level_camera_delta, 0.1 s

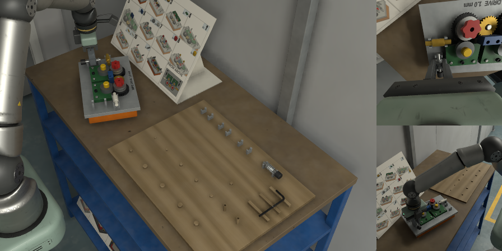R -315 965 1277, 0 100 0, 24 0 -97, 15. Base. Camera 1040, 0 71 71, 100 0 0

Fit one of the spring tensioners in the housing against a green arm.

R500500500500500500510 B500500500
